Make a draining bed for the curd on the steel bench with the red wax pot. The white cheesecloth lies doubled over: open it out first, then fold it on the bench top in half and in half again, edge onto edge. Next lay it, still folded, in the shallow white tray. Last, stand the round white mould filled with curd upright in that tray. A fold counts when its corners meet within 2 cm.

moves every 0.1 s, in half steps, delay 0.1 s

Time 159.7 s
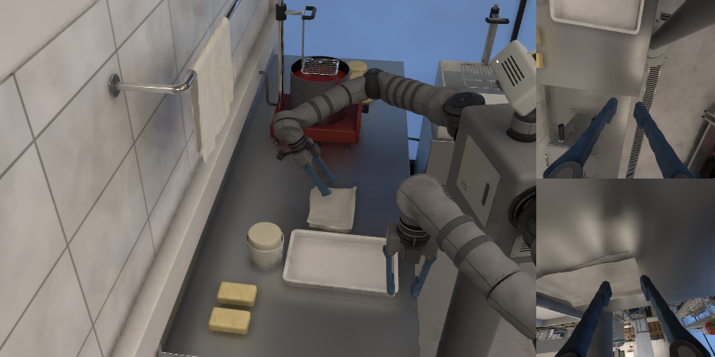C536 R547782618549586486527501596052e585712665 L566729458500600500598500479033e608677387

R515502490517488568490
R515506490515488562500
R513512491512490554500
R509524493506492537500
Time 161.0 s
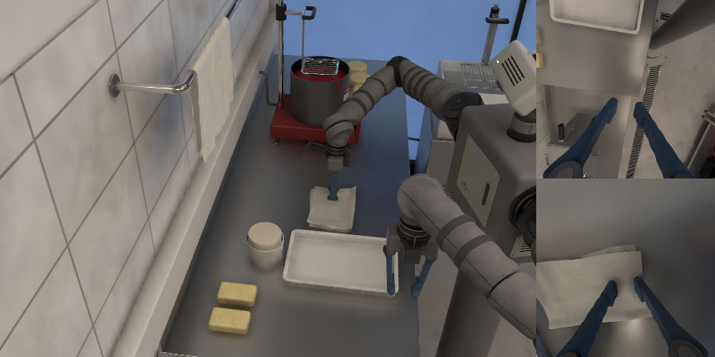C536 R550788616500600500517500599033e607707675 L566729458500600500598500479033e608677387

R502512500500500498490
R502510500500500498492
R502510502500500500493
R502508502500500500495
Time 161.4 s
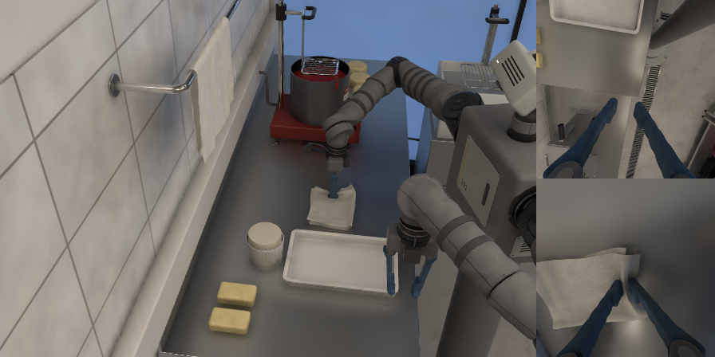C536 R550789616500600500517500599011e606707675 L566729457500600500598500479033e608677386

hold
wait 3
R502500500
R500490498
R501474494
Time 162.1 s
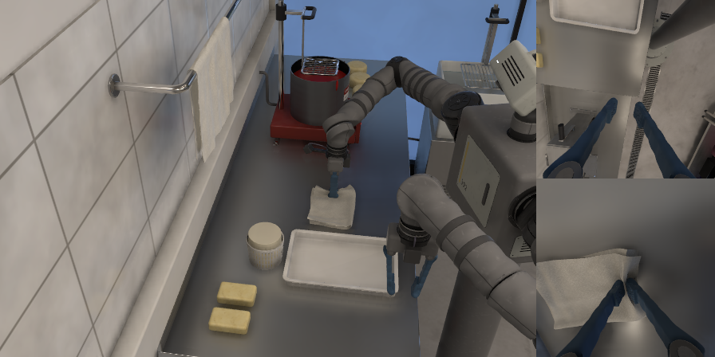C536 R550789616500600500517500599005e607707675 L566729457500600500598500479033e608677386

R497458490
R496440477500494498500
R494426465500486498500
R490410447500478498500
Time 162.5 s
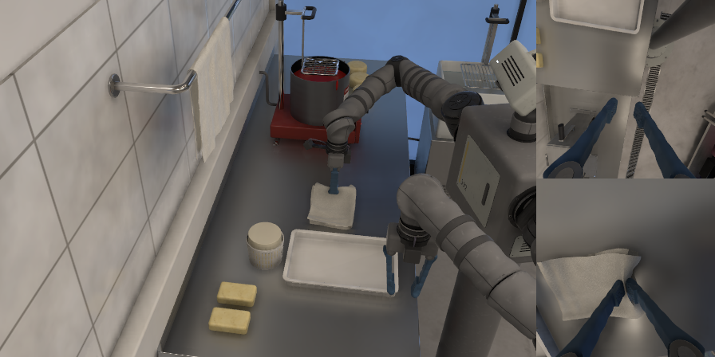C536 R550783614500600500516500599005e606706675 L566729458500600500598500479033e608677387

R489400432500472500500
R488394424500468500500
R489392420500464500500
R495398415500456498500e411476454
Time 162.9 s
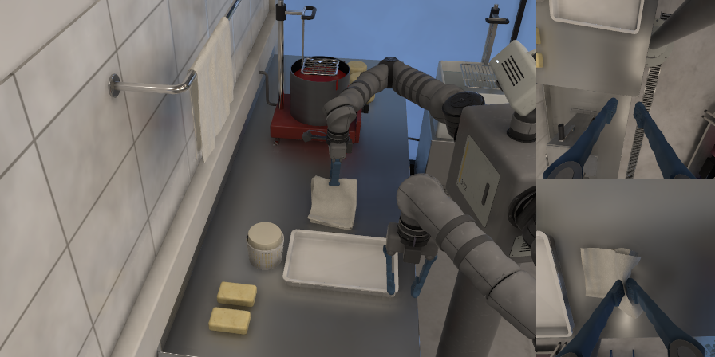C536 R548766604499600500502500600005e597706672 L566729458500600500598500479033e608677387

R504406408500446498500
R517418399500432498500
R528428394500420498500
R534434389500412498500
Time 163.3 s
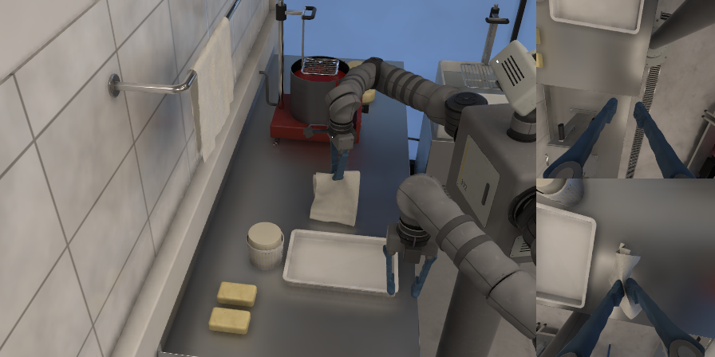C536 R548750588500600500472499596005e581702663 L566729458500600500598500479033e608677387

R537438387498410500500
R539442386498412500500
R541450386498418498500
R543466386500430498500
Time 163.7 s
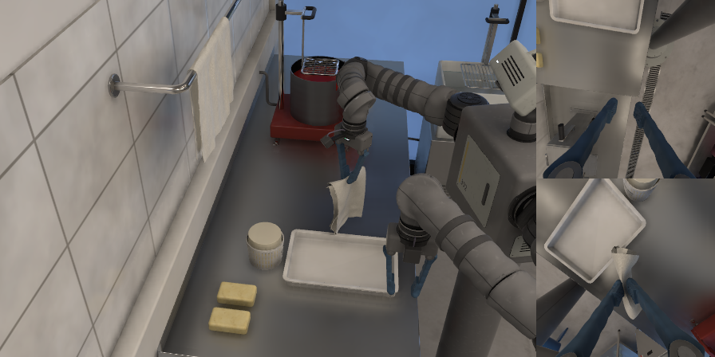C536 R553740572499600501432499573005e565695649 L566729458500600500598500479033e608677387

R547484386500442498500
R551498387498452500500
R553506389498458500500
R551514399498466498500
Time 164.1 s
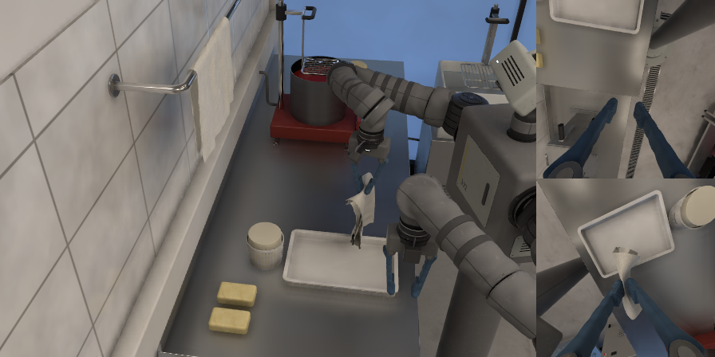C536 R562735550499600501407499537005e552689629 L566729458500600500598500479033e608677387

R552520413498474498500e463520397
R549528435496484500500
R547534457496490500500
R531540473498496500500
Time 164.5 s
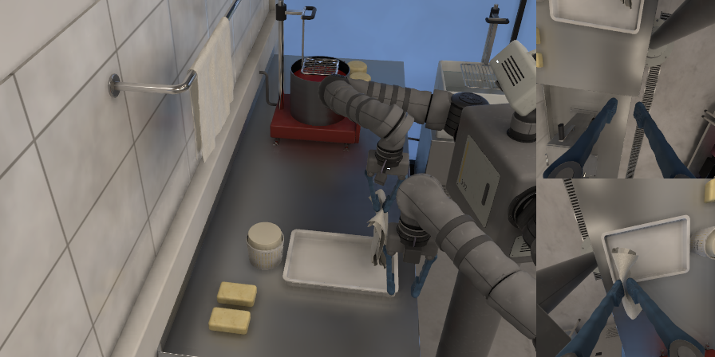C536 R571738534500600501402500520005e545691611 L566729458500600500598500479033e608677387

R508544487
R466546498
R431550508
R408552516
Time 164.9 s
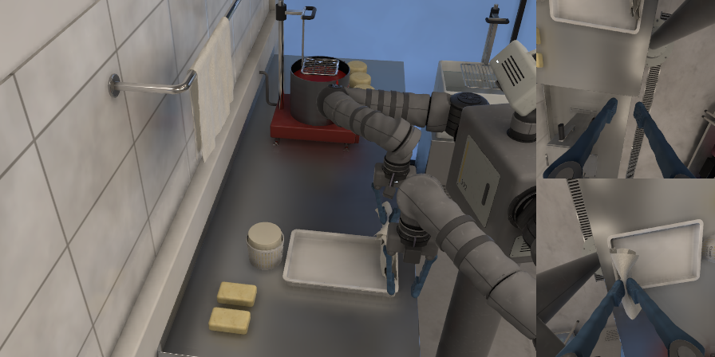C536 R573745531500600500402500519005e544696607 L566729457500600500598500479033e608677387

R401558519
R409562518
R418568517e511536531
R426574516
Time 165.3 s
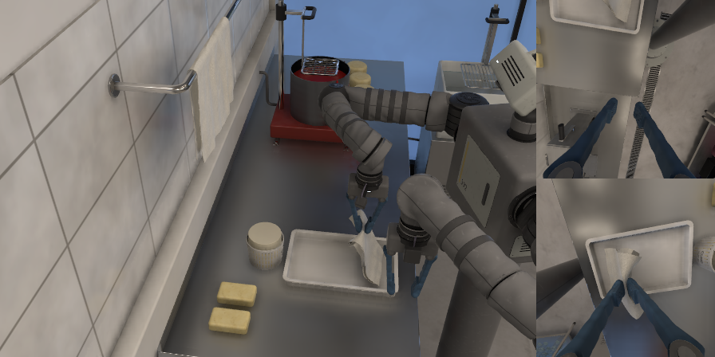C536 R557754533501600500402501519005e546700616 L566729458500600500598500479033e608677386

R432576515
R436578513
R438576511
R443570510
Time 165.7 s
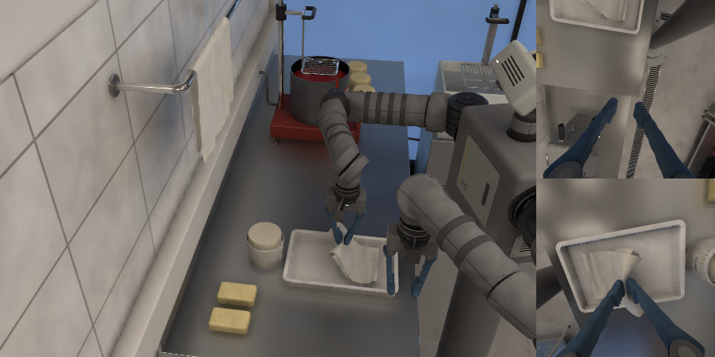C536 R545767536501600500402501519005e548707619 L566729458500600500598500479033e608677386

R449562510
R455552509
R459546508
R461542508
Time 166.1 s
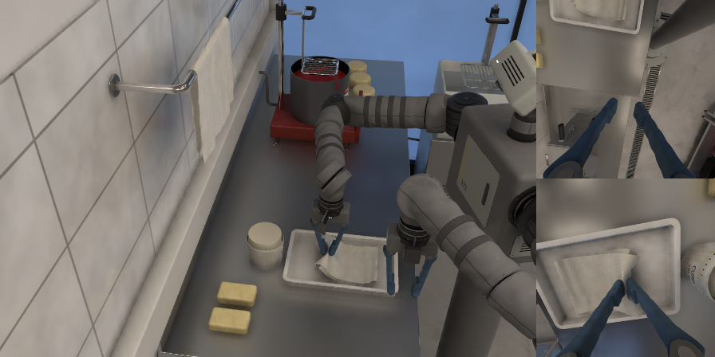C536 R536778538500600500402500519005e549712620 L566729458500600500598500479033e608677386

R463540508500500502510
R469536507500500502503
R475532505500500502523
R482520502
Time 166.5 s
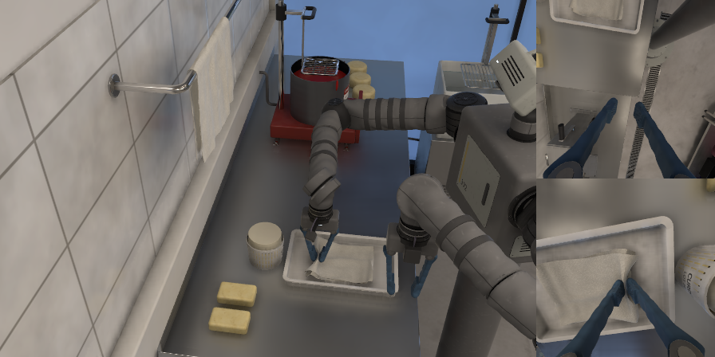C536 R529786539500600500402500519005e549715620 L566729458500600500598500479033e608677387

R490512501500500500537
R496506502
R500506502500500500532
R504508500
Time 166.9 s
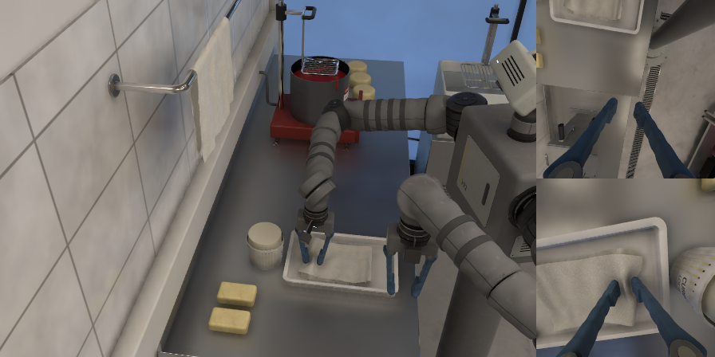C536 R527787539500600500402500519036e549715620 L566729458500600500598500479033e608677387

R504504500
R504492500
R504474500
R504446500
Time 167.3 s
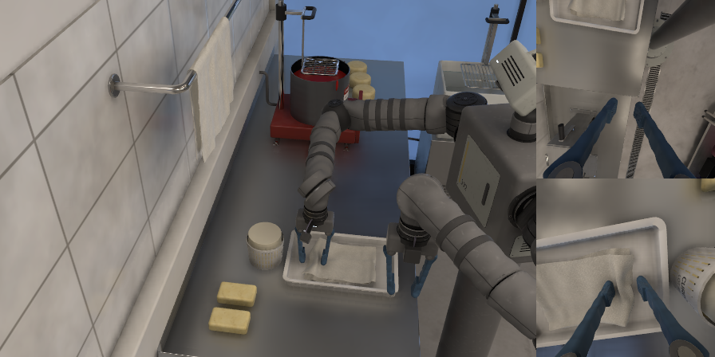C536 R527786539500600500402500519044e549715620 L566729458500600500598500479033e608677386

R504420498500500500509e494460503
R502398500
R494384501500500500536
R461388506
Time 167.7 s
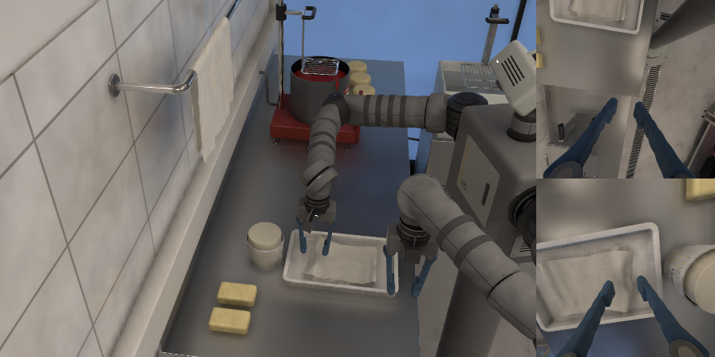C536 R528775539500600500402500519046e548709620 L566729458500600500598500479033e608677386

R424402512500500500539
R385436519
R361468523502500498525
R358492524
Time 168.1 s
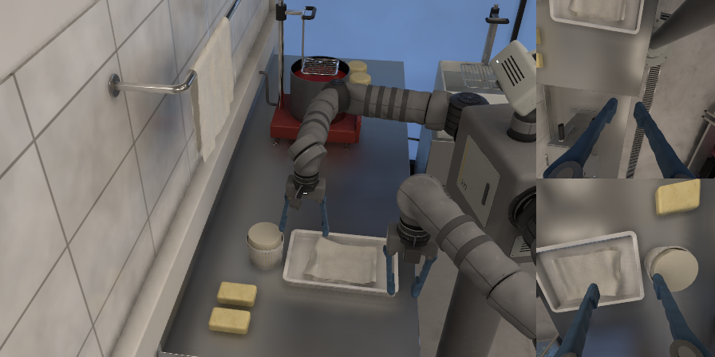C536 R517758541500600500402500519105e547697619 L566729458500600500598500479033e608677387

R369502522500500500505
R407506518
R445504510
R475502505
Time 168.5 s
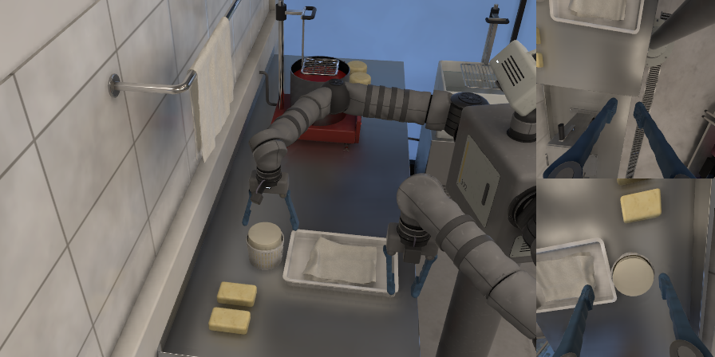C536 R497757544502600500402501519124e545694611 L566729458500600500598500479033e608677387

hold
hold
hold
hold
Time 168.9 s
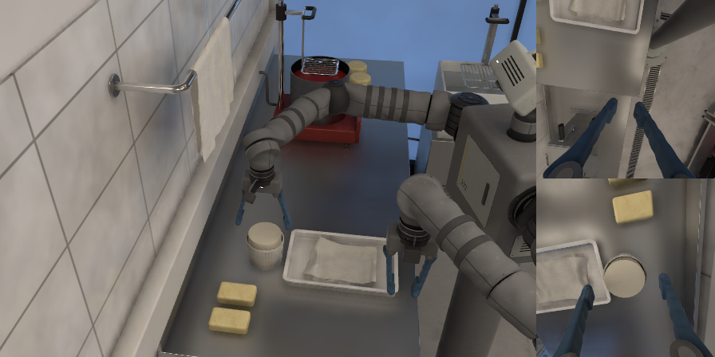C536 R492757545501600500402501519124e544694610 L566729458500600500598500479033e608677387

R500512498e500514500
R502524498e500522500
R504540498
R502550498
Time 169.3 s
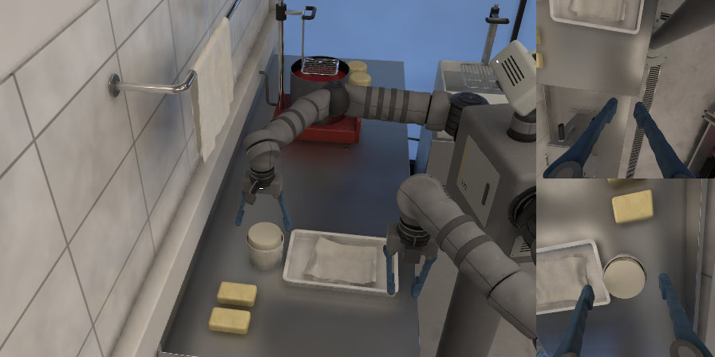C536 R492759545500600500402500519124e544696610 L566729458500600500598500479033e608677386

R502556500
R500560500
R500560500
R500556500
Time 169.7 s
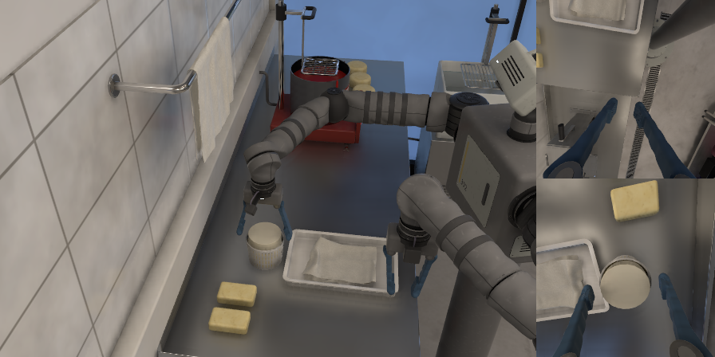C536 R492768545500600500402500519124e544701610 L566729458500600500598500479033e608677386

R500542500
R500526500500500502466
R500514500
R500510500
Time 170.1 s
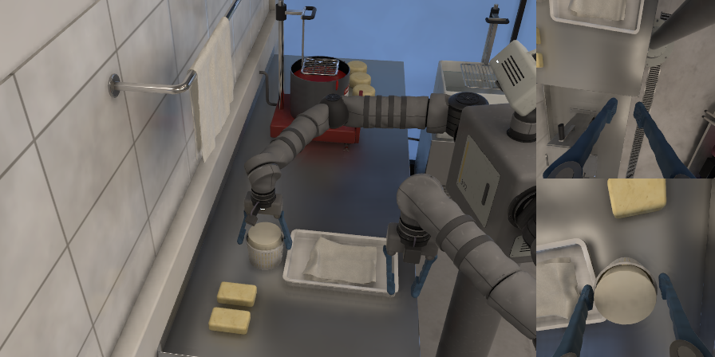C536 R492776545500600500402500519124e545705610 L566729458500600500598500479033e608677386

hold
hold
hold
hold
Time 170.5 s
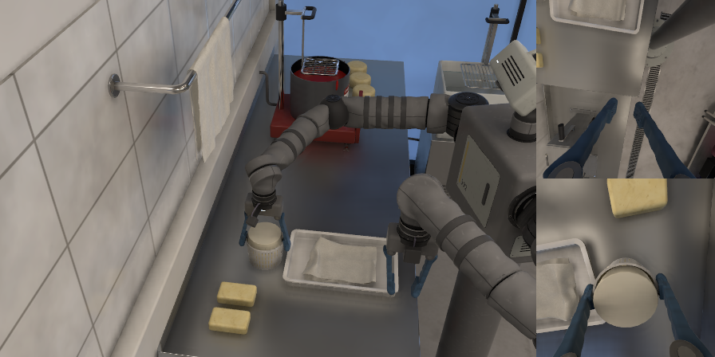C536 R492777545500600500402500519114e545706610 L566729458500600500598500479033e608677386

hold
R500494500
R500482500
R500462500
R502442498
R510438497
R525440497
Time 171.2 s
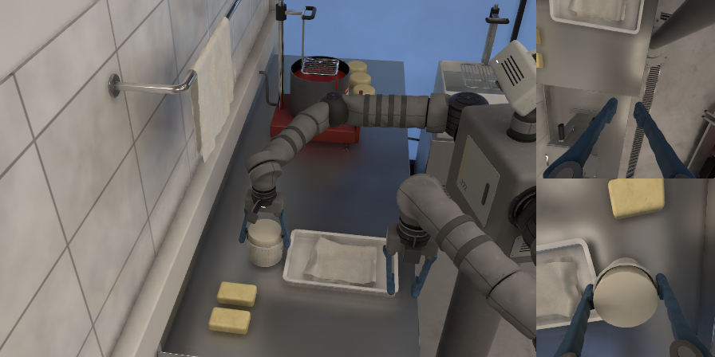C536 R492774545500600500402500519114e545703611 L566729458500600500598500479033e608677386

R545452493
R566464489
R582478487e509502529
R594488484e509508529
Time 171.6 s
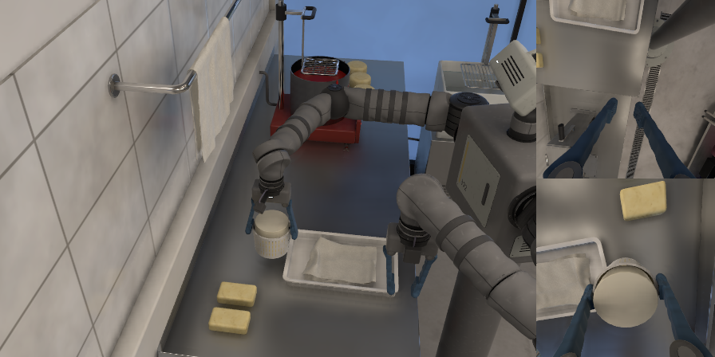C536 R499764544499600500402499519114e545699614 L566729458500600500598500479033e608677386

R604494483
R609498482
R613498482
R613498482
